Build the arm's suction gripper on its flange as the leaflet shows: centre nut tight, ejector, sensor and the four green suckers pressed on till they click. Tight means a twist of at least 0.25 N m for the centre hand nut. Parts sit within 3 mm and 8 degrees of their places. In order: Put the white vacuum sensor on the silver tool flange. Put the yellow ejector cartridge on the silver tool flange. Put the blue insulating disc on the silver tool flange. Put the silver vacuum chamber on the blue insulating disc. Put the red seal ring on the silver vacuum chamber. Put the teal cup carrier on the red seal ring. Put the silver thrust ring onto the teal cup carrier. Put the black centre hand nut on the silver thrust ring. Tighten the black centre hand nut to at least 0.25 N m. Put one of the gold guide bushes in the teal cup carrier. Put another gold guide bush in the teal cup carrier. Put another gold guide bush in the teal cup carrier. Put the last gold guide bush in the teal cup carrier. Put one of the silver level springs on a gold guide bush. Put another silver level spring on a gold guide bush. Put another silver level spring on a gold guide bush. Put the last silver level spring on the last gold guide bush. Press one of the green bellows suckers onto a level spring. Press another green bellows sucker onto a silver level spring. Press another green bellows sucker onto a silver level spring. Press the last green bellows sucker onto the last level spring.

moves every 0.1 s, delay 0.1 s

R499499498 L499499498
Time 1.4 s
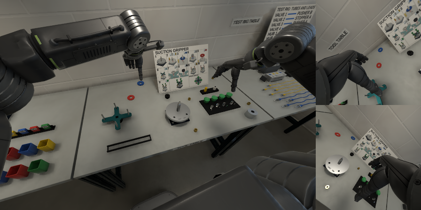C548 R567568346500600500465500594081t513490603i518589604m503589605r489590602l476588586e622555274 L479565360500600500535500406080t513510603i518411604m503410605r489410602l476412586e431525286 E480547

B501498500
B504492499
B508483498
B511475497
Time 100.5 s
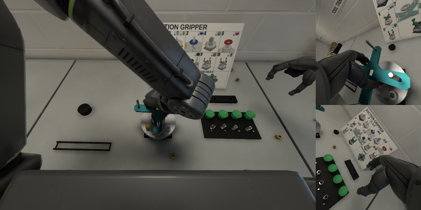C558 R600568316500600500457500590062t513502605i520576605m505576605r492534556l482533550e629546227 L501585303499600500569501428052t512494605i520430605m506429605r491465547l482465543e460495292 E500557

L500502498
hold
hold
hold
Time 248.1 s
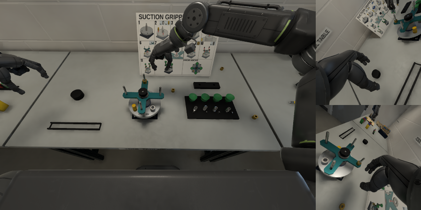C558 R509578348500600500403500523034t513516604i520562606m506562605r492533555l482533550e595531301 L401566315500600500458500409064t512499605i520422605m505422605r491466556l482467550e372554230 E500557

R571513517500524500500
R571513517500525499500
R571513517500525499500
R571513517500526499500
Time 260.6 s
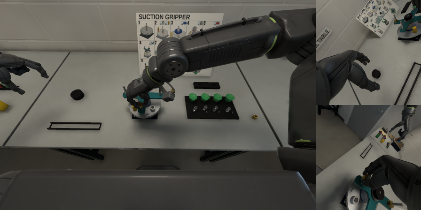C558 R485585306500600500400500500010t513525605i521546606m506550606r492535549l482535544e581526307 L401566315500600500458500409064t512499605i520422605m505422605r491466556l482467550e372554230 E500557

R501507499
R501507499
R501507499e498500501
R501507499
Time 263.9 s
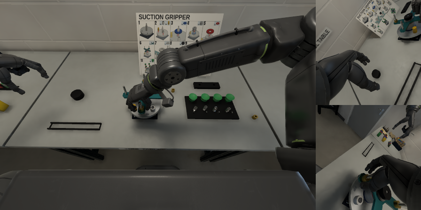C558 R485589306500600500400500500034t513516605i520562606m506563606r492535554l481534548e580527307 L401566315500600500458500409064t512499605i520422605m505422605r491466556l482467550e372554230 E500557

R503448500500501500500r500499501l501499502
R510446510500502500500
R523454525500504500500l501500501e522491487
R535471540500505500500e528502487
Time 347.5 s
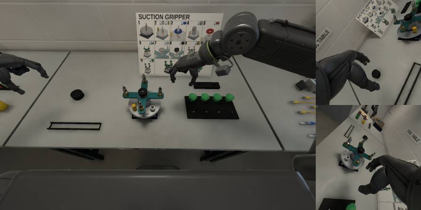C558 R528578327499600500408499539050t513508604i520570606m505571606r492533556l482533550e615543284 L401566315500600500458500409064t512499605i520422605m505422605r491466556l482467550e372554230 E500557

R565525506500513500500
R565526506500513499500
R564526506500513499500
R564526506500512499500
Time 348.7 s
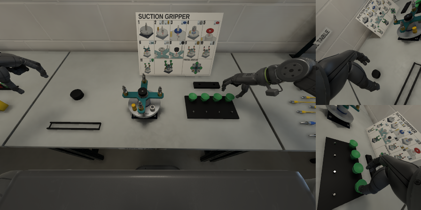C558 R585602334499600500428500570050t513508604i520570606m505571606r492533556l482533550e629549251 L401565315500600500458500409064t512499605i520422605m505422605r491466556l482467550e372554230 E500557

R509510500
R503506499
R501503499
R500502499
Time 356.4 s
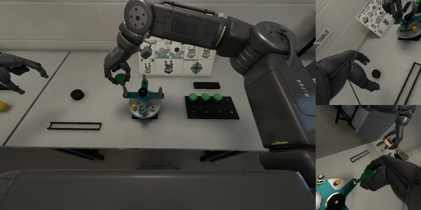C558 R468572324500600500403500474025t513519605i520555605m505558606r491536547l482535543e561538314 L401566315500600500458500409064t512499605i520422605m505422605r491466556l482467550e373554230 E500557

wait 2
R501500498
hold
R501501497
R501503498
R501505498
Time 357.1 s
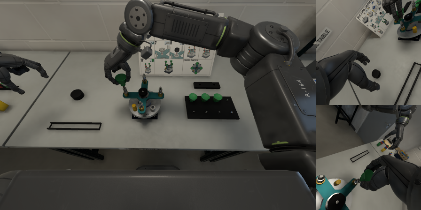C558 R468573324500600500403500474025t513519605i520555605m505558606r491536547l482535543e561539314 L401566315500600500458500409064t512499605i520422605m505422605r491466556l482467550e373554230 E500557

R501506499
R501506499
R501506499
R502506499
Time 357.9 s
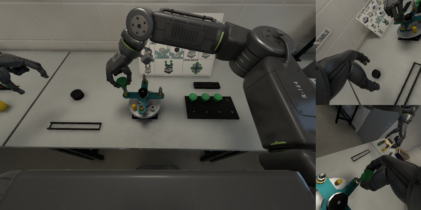C558 R468577324500600500403500474025t513519605i520555605m505558606r491536547l482535543e562541314 L401566315500600500458500409064t512499605i520422605m505422605r491466556l482467550e373554230 E500557

R501503499
R501503499
R501503499
R501503499t501514497i499494498m500491497
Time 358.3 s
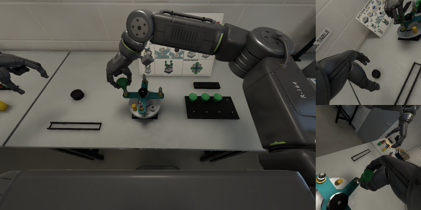C558 R468577324500600500403500474025t513519605i520555605m505558606r491536547l482535543e562541314 L401566315500600500458500409064t512499605i520422605m505422605r491466556l482467550e372554230 E500557

Rt501515497i499493498
Rt501517496i499492498m500490497
hold
Ri499493498
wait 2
R502501499
R502499499
R502498499
R502497499
hold
Rt500512497i499495498m500492497
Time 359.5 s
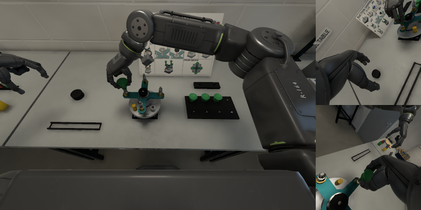C558 R468577324500600500403500474025t513519605i520556605m506558606r491536547l482535543e562541314 L401566315500600500458500409064t512499605i520422605m505422605r491466556l482467550e373554230 E500557

Rt500513497i499494498m500491497
R501498499t501515496i499493498m499490496
Rt501516496i499492498m499489496
hold
R501499499
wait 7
Rt500511498i499494499m500493498
Rt500503500i500498500m500498500
Rt500499500i500501500m500501500
Rt500499500i500502500m500501500
Rt500498500i500502500m500502500
Rt500498500i500502500m500502500
Rt500495499i500507499m500507499r500500501l500500501
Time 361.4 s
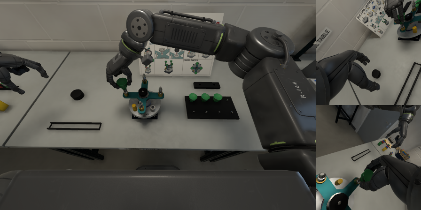C558 R468577324500600500403500474031t513516605i520558606m505561607r491536547l482535543e562541314 L401566315500600500458500409064t512499605i520422605m505422605r491466556l482467550e372554230 E500557

Rt500490500i500512500m500511499r500499503l500499503
Rt500492500m500509499r500498506
Rt499495500l501498504
Rr500500503l500500503
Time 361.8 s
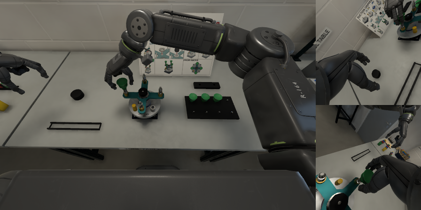C558 R468577324500600500403500474050t513508605i520570606m505571606r492534552l482534546e562541314 L401566315500600500458500409064t512499605i520422605m505422605r491466556l482467550e373554230 E500557

Rr500501503
R501497499r500500502l500500501
R502486499l500500501
R507474499500501500500r500500501
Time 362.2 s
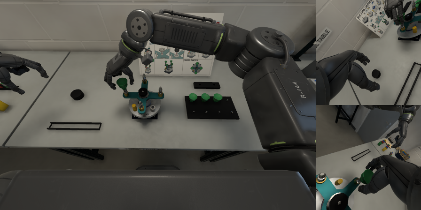C558 R468576324500600500403500474051t512508605i520570606m505571605r492534555l482533548e562541314 L401566315500600500458500409064t512499605i520422605m505422605r491466556l482467550e373554230 E500557

R524468501500506500500r500500501l500500501
R543471504500512500500
R560481506500517500500e558488485
R569491506500519500500e564493480
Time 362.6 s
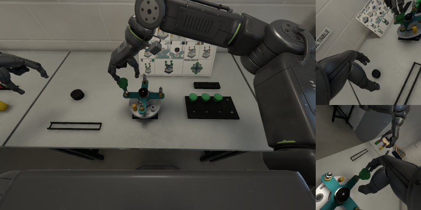C558 R479567325500600500401500484051t512508605i520570606m505571605r492534555l482533549e572536312 L401566315500600500458500409064t512499605i520422605m505422605r491466556l482467550e373554230 E500557

R573503506499521500500l501500501e568499474
R572512506499522500500e567504469
R570520506499523500500
R569527506500524499500
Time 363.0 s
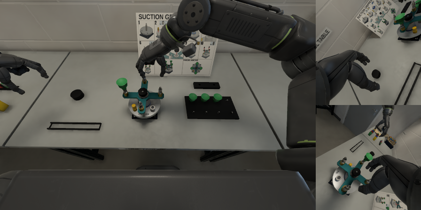C558 R501570328499600500400499509051t512508605i520570606m505571605r492534556l482533550e594537302 L401566315500600500458500409064t512499605i520422605m505422605r491466556l482467550e372554230 E500557

R567532506500524499500l500499500
R566535506500524499500
R565536506499524499500
R564536505499524500500
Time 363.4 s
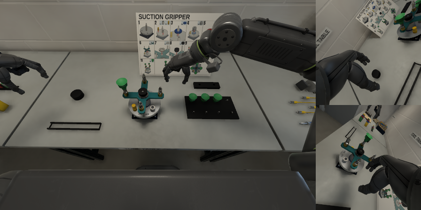C558 R523581331499600500406499535051t512508605i520570606m505571605r492534556l482533550e611543289 L401566315500600500458500409064t512499605i520422605m505422605r491466556l482467550e372554230 E500557

R564537505500524499500e534513455
R563537505500523499500e530510455
R563537506500521499500
R560536505500519500500
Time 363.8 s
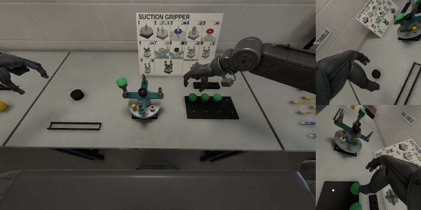C558 R543593333499600500419500558051t512508605i520570606m505571605r492534556l482532550e621547275 L401566315500600500458500409064t512499605i520422605m505422605r491466556l482467550e372554230 E500557

R551533504500516499500
R539528503500512499500
R524520502
R512513500
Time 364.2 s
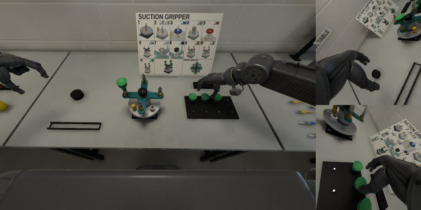C558 R557602335500600499428500570051t512508605i520570606m505571605r492534556l482532550e625549266 L401566315500600500458500409064t512499605i520422605m505422605r491466556l482467550e372554230 E500557

R504508500
R501505499
hold
hold
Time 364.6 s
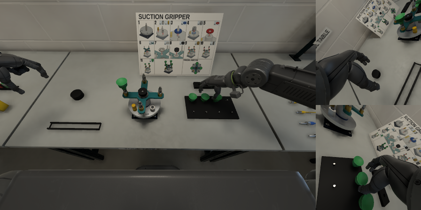C558 R558605335500600499429500570051t512508605i520570606m505571605r492534556l482532550e625550265 L401566315500600500458500409064t512499605i520422605m505422605r491466556l482467550e372554230 E500557

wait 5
R499500499
hold
hold
hold
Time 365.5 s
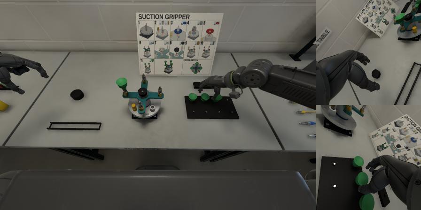C558 R558605335500600499429500570051t512508605i520570606m505571605r492534556l482532550e625550266 L401566315500600500458500409064t512499605i520422605m505422605r491466556l482467550e372554230 E500557

R501501499
R501508499501501500500
R501517499
R500521499
R500520499
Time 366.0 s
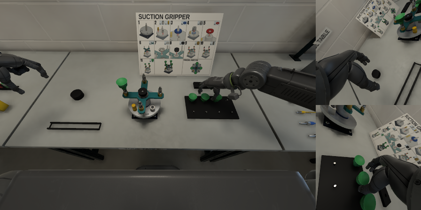C558 R558608335500600500429500571051t512508605i520570606m505571605r492534556l482532550e625551266 L401566315500600500458500409064t512499605i520422605m505422605r491466556l482467550e372554230 E500557

R500513499
R500507499
hold
hold
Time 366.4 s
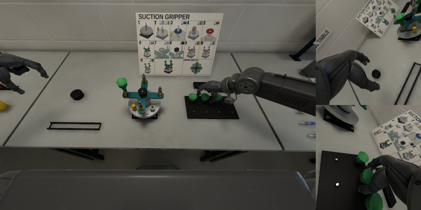C558 R558613335500600500429500571051t512508605i520570606m505571605r492534556l482532550e625552266 L401566315500600500458500409064t512499605i520422605m505422605r491466556l482467550e372554230 E500557

hold
Rt500503500i500498500m500497500
Rt500505500i500496500m500495500
Ri500496500m500495500
Rt500505500i500495500m500495500
Rt500504500i500494500m500495500
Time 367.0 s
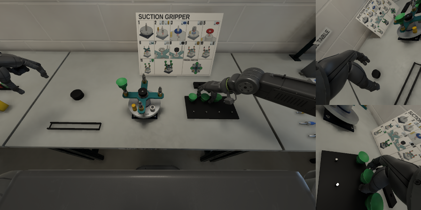C558 R558613335500600500429500571042t513512605i520566606m505566605r492534556l482532550e625552266 L401566315500600500458500409064t512499605i520422605m505422605r491466556l482467550e372554230 E500557

Rt500504500i500494500m500495500
Rt500504500i500494500m500495500
Rt500504500i500494500m500495500
Rt500505500i500494500m500495500
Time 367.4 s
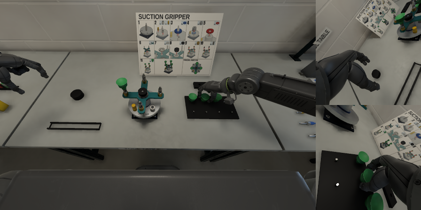C558 R558613335500600500429500571031t513516605i520559606m505560606r492534556l482532550e625552266 L401566315500600500458500409064t512499605i520422605m505422605r491466556l482467550e372554230 E500557

Rt500502500i500493500m500499500
Ri499498499m500498499
Rt501508498i499496498m500496498r500500499l500500499
R501499499t501513497i499495498m500494498r500500497l501500498
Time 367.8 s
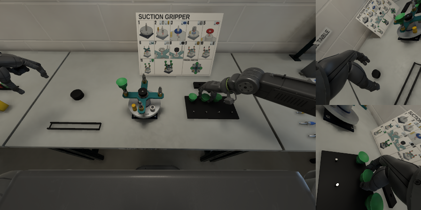C558 R558613335500600500429500571028t513517605i520556606m505559606r492534556l482532550e625552266 L401566315500600500458500409064t512499605i520422605m505422605r491466556l482467550e372554230 E500557

R501495499
R500490499i499494499l501500498
R497482499500499500500t500510498m500494498r500500498l501500498
R492474500500496500500r500500498
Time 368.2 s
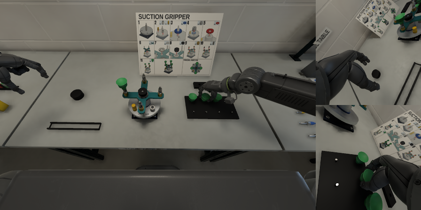C558 R558611335500600500429500571026t513519604i520556606m505559605r492534553l483533548e625552266 L401566315500600500458500409064t512499605i520422605m505422605r491466556l482467550e372554230 E500557

R481464501500492500500r500500498l500500498
R469457502500488500500
R459453503500485501500r500500498l500500498e486486532
R452453504500483500500e481484537
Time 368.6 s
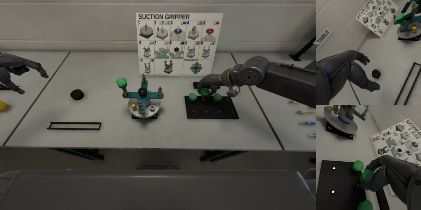C558 R551600335500600500423500564026t513519604i520556606m505558605r492534551l482533546e623549272 L401566315500600500458500409064t512499605i520422605m505422605r491466556l482467550e372554230 E500557

R449454504500482500500e476483541
R448455504500481500500r500501498l500501499e472483542
R447455504500480501500e469482541
R446456504500480501500
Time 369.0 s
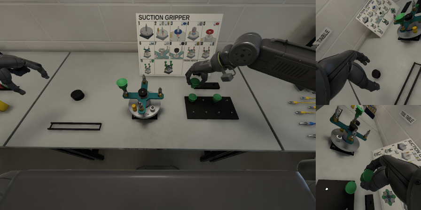C558 R535586337500600500412500547026t513519604i520556606m505558605r492534549l482533544e614544285 L401567315500600500458500409064t512499605i520422605m505422605r491466556l482467550e372554230 E500557

R443460504500480501500
R441466504500480500500t501511498i499494498r499501499l500501499
R437474504500480500500t501513497i499493498m500493498
R435482505500481500500t501514497i499492498m500492498e444491538
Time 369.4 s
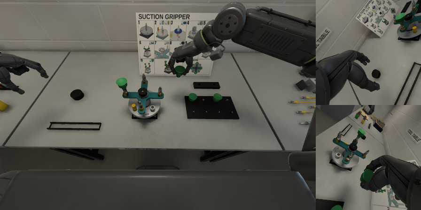C558 R516572339500600499404500526026t513518604i520555605m505558605r492535548l482534543e600538299 L401566315500600500458500409064t512499605i520422605m505422605r491466556l482467550e372554230 E500557

R434489505500482501500t501515497r500501499l500501500e442495534
R435496505500484501500e439496530
R445502504500487501500
R457506502501491501500t501515496
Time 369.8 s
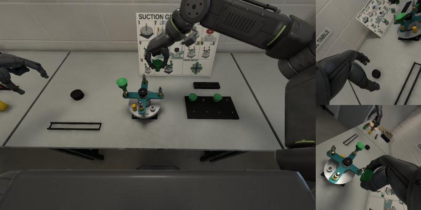C558 R495569341500600499400500506025t513519604i520555606m505558606r491536547l482535543e581537309 L401566315500600500458500409064t512499605i520422605m505422605r491466556l482467550e372554230 E500557

R474508501501495501500
R488508500
R497506500t501513497i499493498m500493497
R500504499t501510498i499494498m500494498
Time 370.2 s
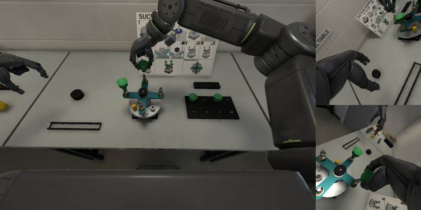C558 R486571341500600499400500500025t513519604i520555606m505558606r491536547l482535543e575538311 L401566315500600500458500409064t512499605i520422605m505422605r491466556l482467550e373554230 E500557

R501502499
R501501499
Rt501511498i499495499
hold
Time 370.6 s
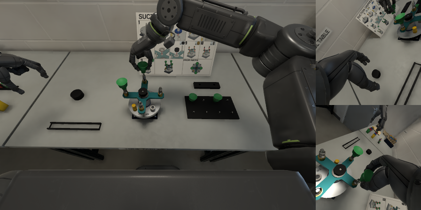C558 R486572341500600499400500500026t513518604i520555605m505558605r491536547l482535543e575539311 L401566315500600500458500409064t512499605i520422605m505422605r491466556l482467550e372554230 E500557

hold
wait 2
R502499499
hold
hold
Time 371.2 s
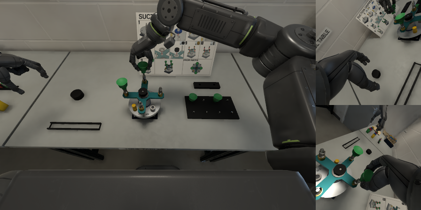C558 R486572341500600499400500500026t513518604i520555606m505558605r491536547l482535543e575539311 L401566315500600500458500409064t512499605i520422605m505422605r491466556l482467550e372554230 E500557

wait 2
R501500498
hold
R500501497
R500503498
R500505498
